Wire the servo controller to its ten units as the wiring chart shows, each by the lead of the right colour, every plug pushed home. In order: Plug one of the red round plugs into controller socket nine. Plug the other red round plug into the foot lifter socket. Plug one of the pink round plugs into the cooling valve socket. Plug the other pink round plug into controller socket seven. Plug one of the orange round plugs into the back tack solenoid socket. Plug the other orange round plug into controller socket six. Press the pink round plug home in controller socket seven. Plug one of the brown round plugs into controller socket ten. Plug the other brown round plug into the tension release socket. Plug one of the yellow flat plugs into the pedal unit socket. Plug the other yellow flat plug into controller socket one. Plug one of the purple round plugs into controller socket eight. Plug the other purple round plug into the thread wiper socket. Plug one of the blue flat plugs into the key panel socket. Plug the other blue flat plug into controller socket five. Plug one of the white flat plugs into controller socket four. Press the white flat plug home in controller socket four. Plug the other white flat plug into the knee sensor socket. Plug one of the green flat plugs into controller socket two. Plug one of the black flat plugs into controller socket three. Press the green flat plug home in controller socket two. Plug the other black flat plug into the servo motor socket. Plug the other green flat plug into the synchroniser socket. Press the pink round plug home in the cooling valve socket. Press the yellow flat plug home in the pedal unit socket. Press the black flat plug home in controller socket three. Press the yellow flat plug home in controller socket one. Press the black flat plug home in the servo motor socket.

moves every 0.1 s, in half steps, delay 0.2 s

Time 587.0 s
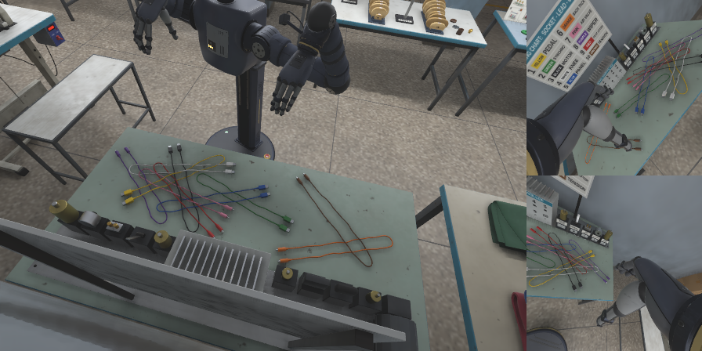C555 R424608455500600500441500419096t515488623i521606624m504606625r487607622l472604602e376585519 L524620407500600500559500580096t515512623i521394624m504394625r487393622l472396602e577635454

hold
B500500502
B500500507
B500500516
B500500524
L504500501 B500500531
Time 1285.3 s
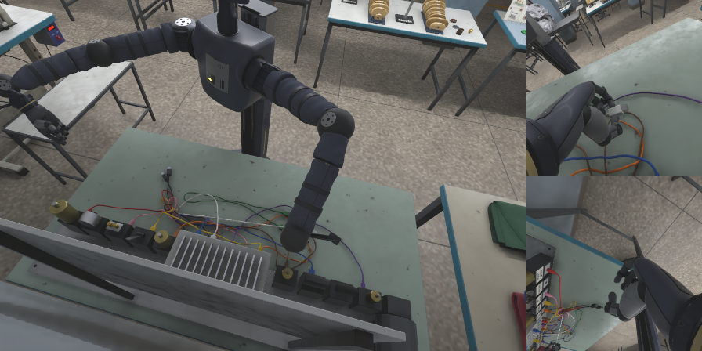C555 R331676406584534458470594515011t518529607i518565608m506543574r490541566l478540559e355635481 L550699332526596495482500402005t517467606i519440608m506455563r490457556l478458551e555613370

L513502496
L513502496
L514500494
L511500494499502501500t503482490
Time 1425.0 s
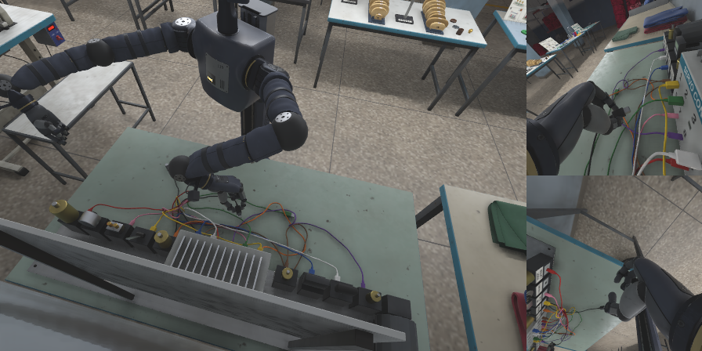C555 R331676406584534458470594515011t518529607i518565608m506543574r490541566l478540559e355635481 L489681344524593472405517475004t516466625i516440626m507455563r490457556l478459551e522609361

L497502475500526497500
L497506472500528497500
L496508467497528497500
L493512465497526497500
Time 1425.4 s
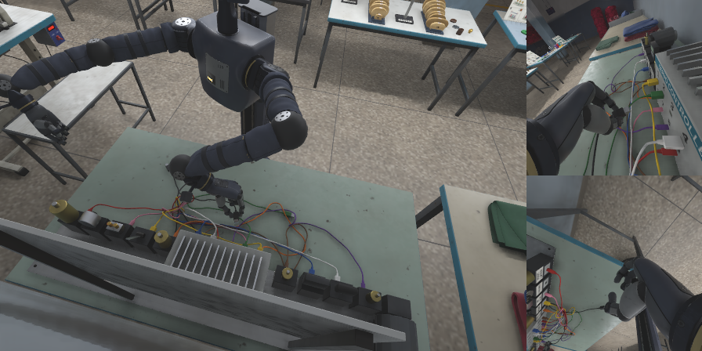C555 R331676406584534458470594515011t518529607i518565608m506543574r490541566l478540559e355635481 L488681338520593468402519494004t516467625i516440626m507455563r490457556l478459551e523609361

L493514462499526496500
L495514463500522497500
L493510467499514499500t500484495i502515495
L496508476499508499500t500487495i501513495m500500499
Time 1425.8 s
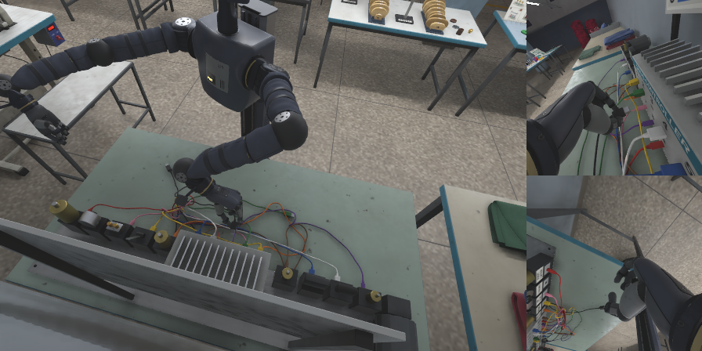C555 R331676406584534458469594515011t518529607i518565608m506543574r490541566l478540559e355635481 L486684330516592464403522513004t516466625i516440626m507455563r490457556l478459551e522610361

L496508484t500487496
L499504493
L500500497i502512496
hold
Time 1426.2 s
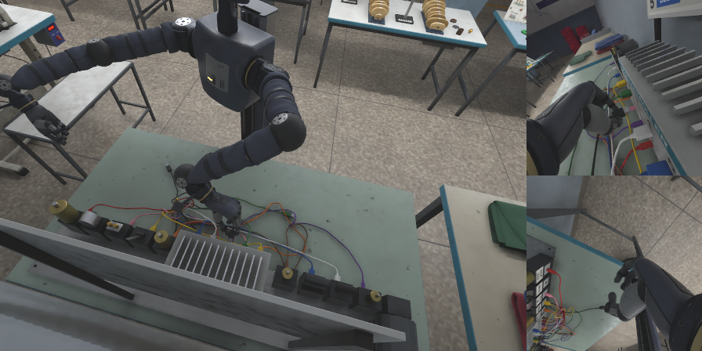C555 R331676406584534458469594515011t518529607i518565608m506543574r490541566l478540559e355635481 L485686325515592463404523517004t516467624i516440625m507455562r490457556l478459551e521610361

hold
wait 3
L500500500500500503500
hold
L500500500501502501500
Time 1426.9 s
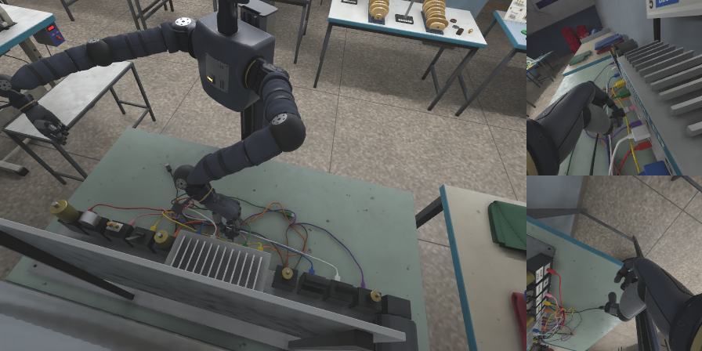C555 R331676406584534458470594515011t518529607i518565608m506543574r490541566l478540559e355635481 L485686325515592463404523517004t516467625i516440625m507455562r490457556l478459551e522610361

L501500499501504504500
L503500497501504504500
L501500496503504506500
L501498493501506507500
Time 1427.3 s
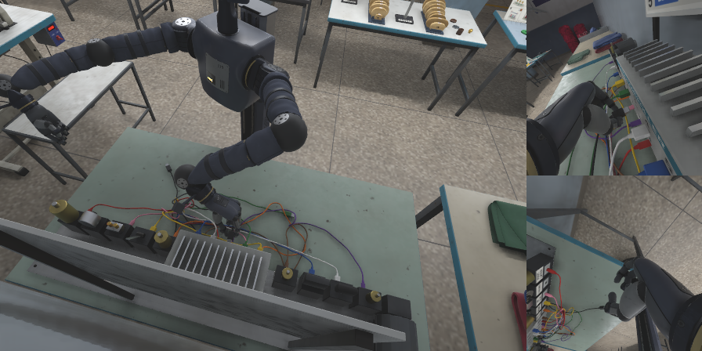C555 R331676406584534458470594515011t518529607i518565608m506543574r490541566l478540559e355635481 L485686325512592463404520519004t516467625i516440625m507455562r490457556l478459551e524610361

L501498493503506509500
L503500494503506509500
L501500496501506507500
L501500496501506507500
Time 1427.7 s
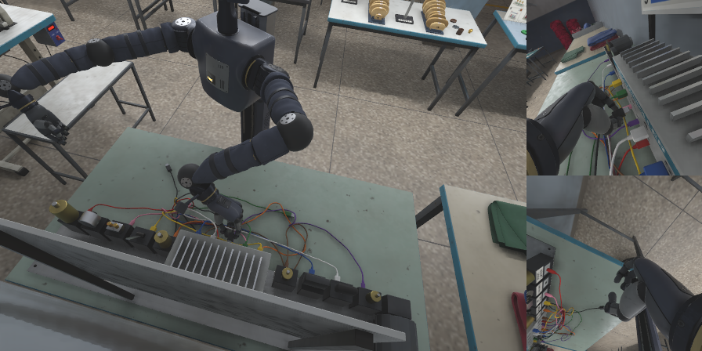C555 R331676406584534458470594515011t518529607i518565608m506543574r490541566l478540559e355635481 L485686323505593465404514523004t516467625i516440625m507455562r490457556l478459551e528610362

L501498496503504506500e523512503
L501498496503504506500e523516500
hold
L501500499500502503500
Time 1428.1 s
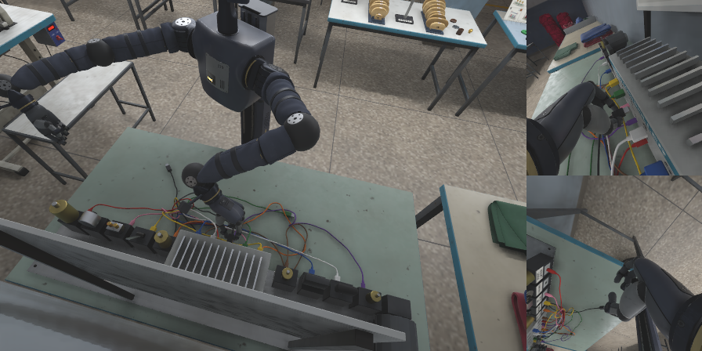C555 R331676406584534458470594515011t518529607i518565608m506543574r490541566l478540559e355635481 L485686322500594466404509527004t516467625i516440625m507455562r490457556l478459551e532612362

hold
hold
hold
hold
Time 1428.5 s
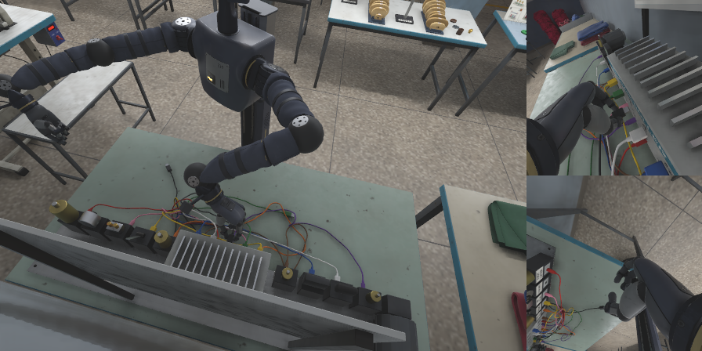C555 R331676406584534458470594515011t518529607i518565608m506543574r490541566l478540559e355635481 L485686322498594466404508528004t516467625i516440625m507455562r490457556l478459551e533612362

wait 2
L500500497
L499500496
L499498496501500499500
L497498497
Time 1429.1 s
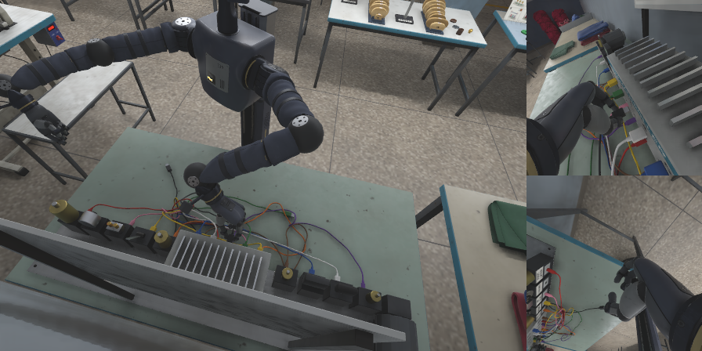C555 R331676406584534458470594515011t518529607i518565608m506543574r490541566l478540559e355635481 L485686322498594466404508528004t516467625i516440625m507455562r490457556l478459551e533612362

L499498499
L499498499501502499500
L500498497
L499500496
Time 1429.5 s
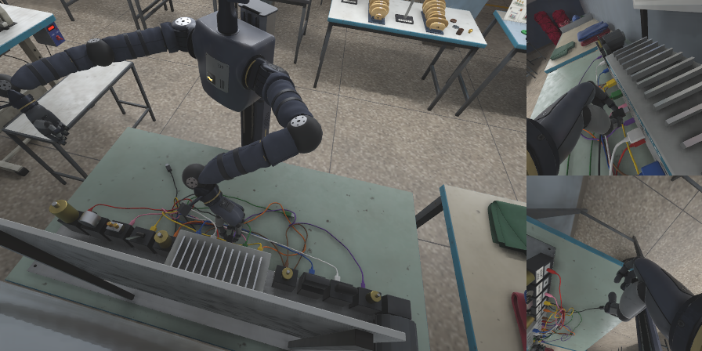C555 R331676406584534458470594515011t518529607i518565608m506543574r490541566l478540559e355635481 L485685321498594467404508528004t516467625i516440625m507455562r490457556l478459551e532612362

L500500494
L499500496
L500500497t499486495
L500500497
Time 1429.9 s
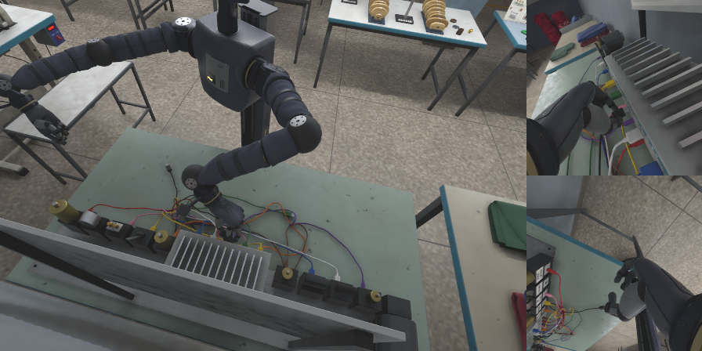C555 R331676406584534458470594515011t518529607i518565608m506543574r490541566l478540559e355635481 L485685320499595468405508529004t515467625i516440625m507455562r490457556l478459551e532612362

L499500496
L499500496
L499500496t501486496i502514496
L499500496t502484495i503517494
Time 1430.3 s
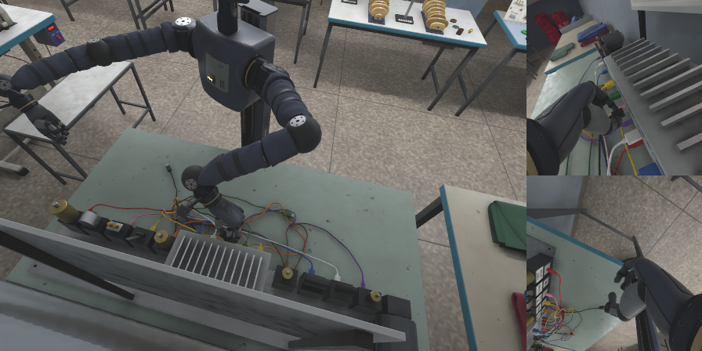C555 R331676406584534458469594515011t518529607i518565608m506543574r490541566l478540559e355635481 L485685320499595468405508529004t514466624i515440625m507455562r490457556l478459551e531612362

Lt502481493i503520492
L500500500t503478492i504522491
Lt503477491i504523490
hold
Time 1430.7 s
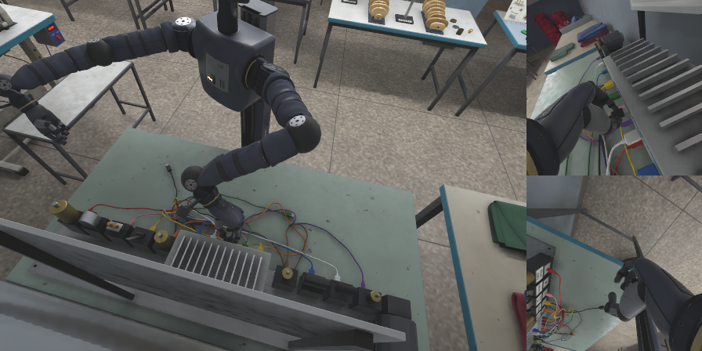C555 R331676406584534458469594515011t518529607i518565608m506543574r490541566l478540559e355635481 L485685319499595468405508529004t514466624i515440625m507455562r490457556l478459551e531612362

hold
Lt502479492
Lt503479492i493524489
L493500499
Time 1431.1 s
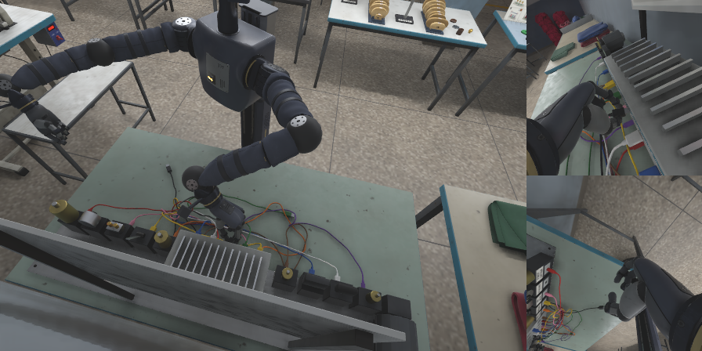C555 R331675406584534458469594515011t518529607i518565608m506543574r490541566l478540559e355635481 L486685320499595468404508528002t515464624i527441626m507455562r490457556l478459551e532612362

Lt505480493i495523490
L499500501t507481493i500520492
Lt506485495i498517493
L497500497t505484494i497519492
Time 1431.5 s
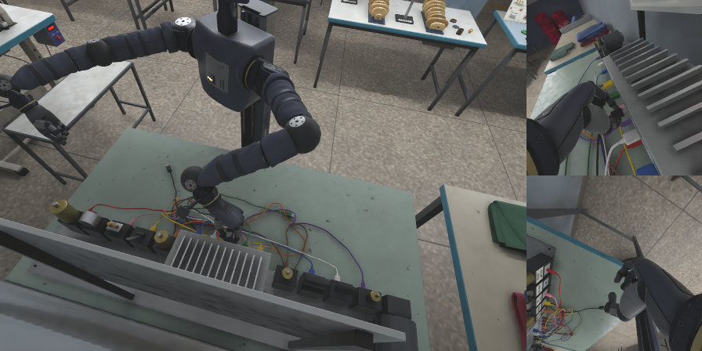C555 R331676406584534458470594515011t518529607i518565608m506543574r490541566l478540559e355635481 L485685320499595468405509528003t515465624i523439626m507455562r490457556l478459551e531612362

Lt505485495i501514495
L501500499t505483494i502514495
hold
Lt505484495
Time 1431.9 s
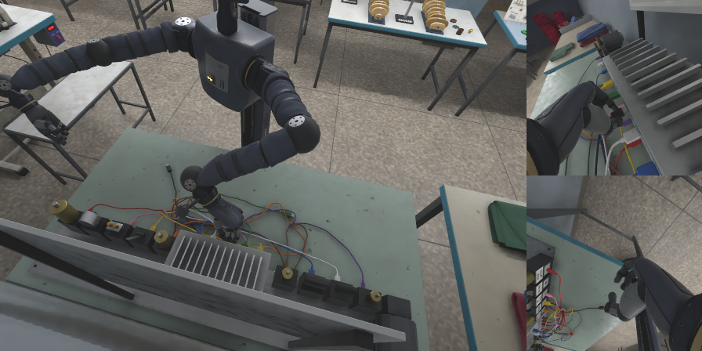C555 R331676406584534458470594515011t518529607i518565608m506543574r490541566l478540559e355635481 L484685320499595468405508529004t516467624i516440625m507455562r490457556l478459551e531612362

L500500497
hold
hold
Lt504484495i502513496
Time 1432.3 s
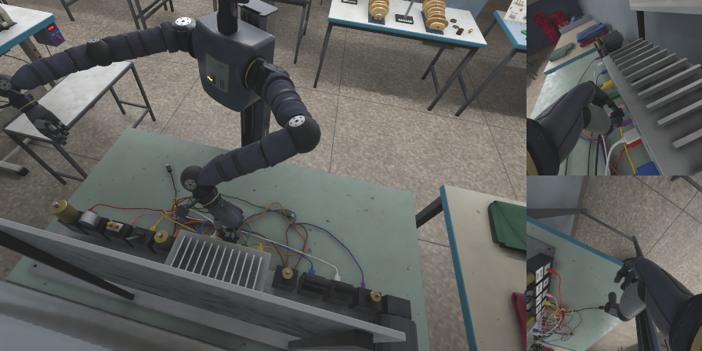C555 R331676406584534458470594515011t518529607i518565608m506543574r490541566l478540559e355635481 L484685319498595468405508529004t516467624i516440625m507455562r490457556l478459551e531612362

hold
hold
hold
hold
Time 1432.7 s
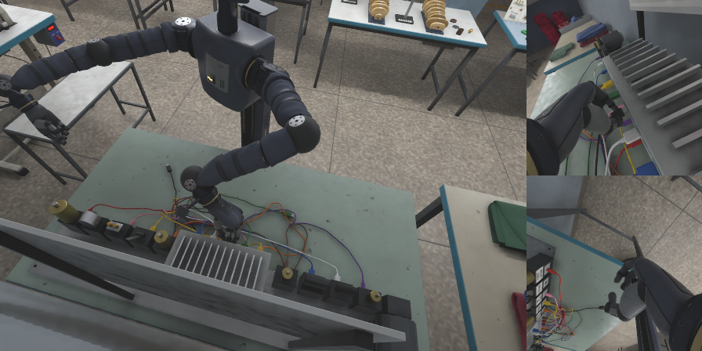C555 R331676406584534458470594515011t518529607i518565608m506543574r490541566l478540559e355635481 L484685319498595468405508529004t516467624i516440625m507455562r490457556l478459551e531612362

hold
L501500496t504479493i503518493m500500501
L501502493t505475491i504522491
L501502490t505475490i504523490
L500500489
L499500490i502524489
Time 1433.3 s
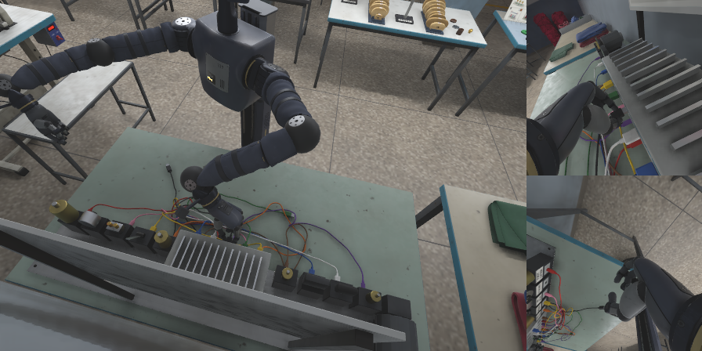C555 R331676407584534458470594515011t518529607i518565608m506543574r490541566l478540559e355635481 L484685319499595468405508529003t516466624i518440626m507455563r490457556l478459551e531612362

L496500487i498525488
L496500487
L497502489t509476490i503523490
L497500489
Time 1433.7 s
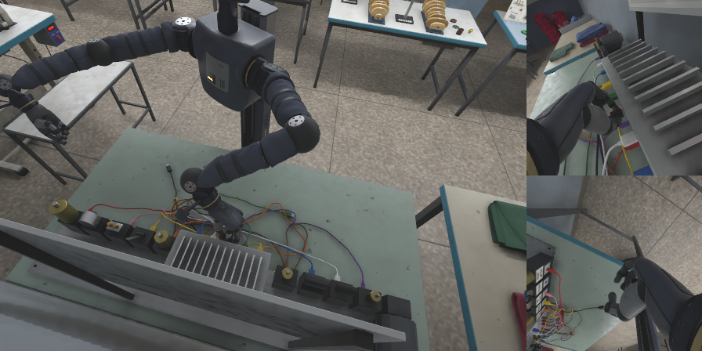C555 R331676406584534458469594515011t518529607i518565608m506543574r490541566l478540559e355635481 L484685318499595468405508529003t512466624i516440625m507455563r490457556l478459551e530613362

L497502489
L497502486
L496502484
L496502484
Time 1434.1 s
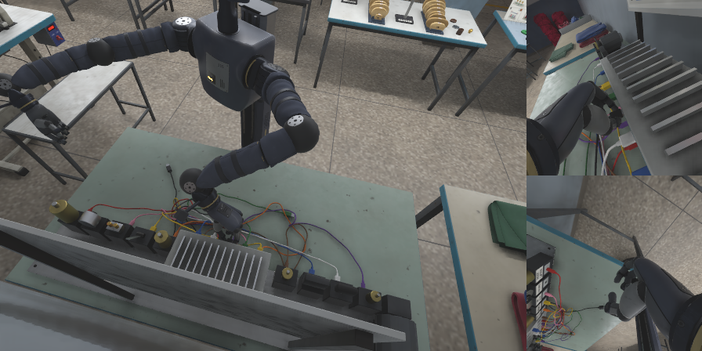C555 R331675407584534458469594515011t518529607i518565608m506543574r490541566l478540559e355635481 L484685317499595468405508529003t513466624i516440625m507455563r490457556l478459551e530613361

hold
L497500489
L497500486
L497502486
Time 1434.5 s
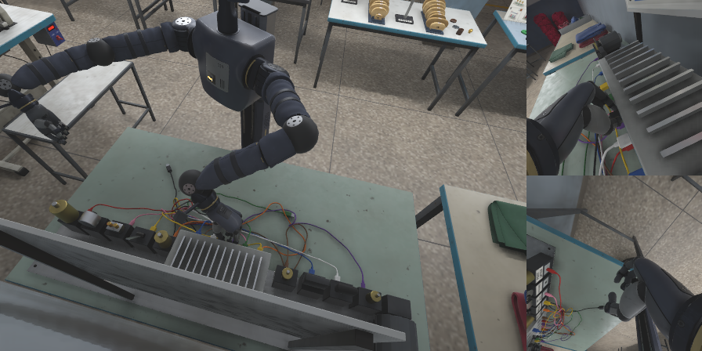C555 R331675407584534458469594515011t518529607i518565608m506543574r490541566l478540559e355635481 L484685316499595468405509529003t515466624i516441625m507455563r490457556l478459551e530613361

L497502486
hold
hold
L496502484
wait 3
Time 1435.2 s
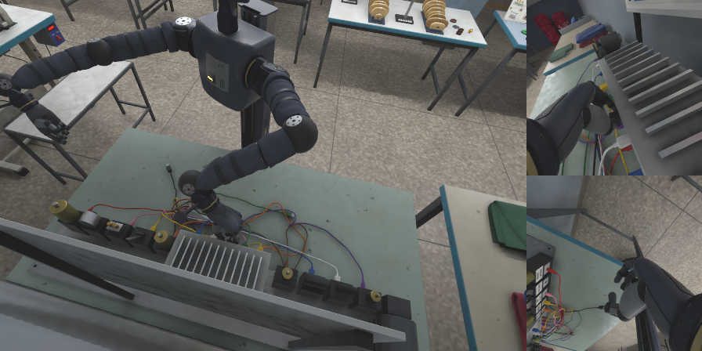C555 R331675407584534458469594515011t518529607i518565608m506543574r490541566l478540559e355635481 L484685316499595468405509529003t514465624i516441625m507455563r490457556l478459551e529613361

hold
L497502483
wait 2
L497502486t509477491i504521491
L499502493t509478492i503520492
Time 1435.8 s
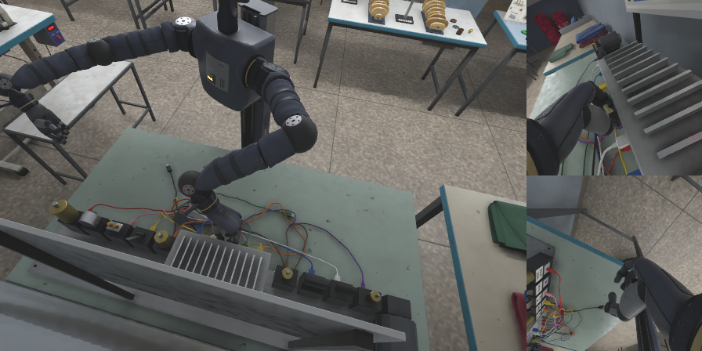C555 R331675407584534458469594515011t518529607i518565608m506543574r490541566l478540559e355635481 L483685316499595468405509529003t514466624i516441625m507455563r490457556l478459551e529613361

L500502500t509480493i503519493
L503502506i503518493
L504500513t507481494
L504500513i503517494
L504500513t503482494
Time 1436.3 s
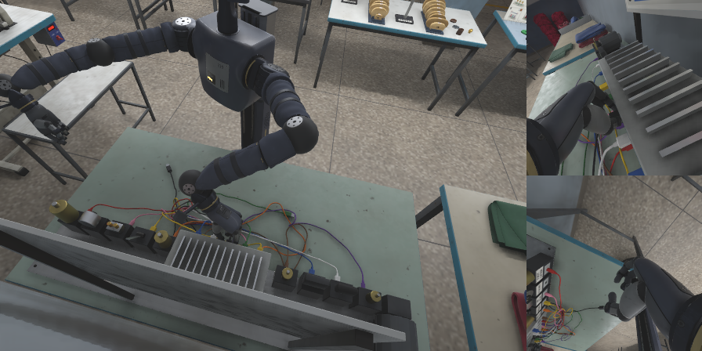C555 R331676406584534458470594515011t518529607i518565608m506543574r490541566l478540559e355635481 L484685316498595467405508529003t517466624i516440625m507455563r490457556l478459551e530613361

L503500509t501482494
L503500503
Lt498483494
hold
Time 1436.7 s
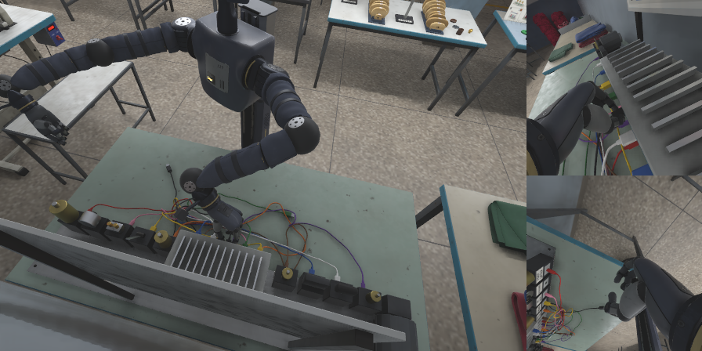C555 R331676406584534458470594515011t518529607i518565608m506543574r490541566l478540559e355635481 L484685318498594467405508529003t521466625i516441625m507455563r490457556l478459551e531613361

hold
L503500506
hold
L503500503t497483494
hold
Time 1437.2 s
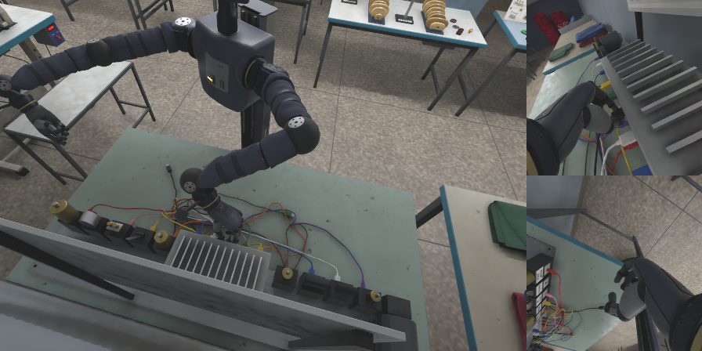C555 R331676406584534458470594515011t518529607i518565608m506543574r490541566l478540559e355635481 L484685317498594467405508529003t520466625i516441625m507455563r490457556l478459551e531613361

hold
Lt497483494
hold
L501498501500500500500
hold
Lt496483494
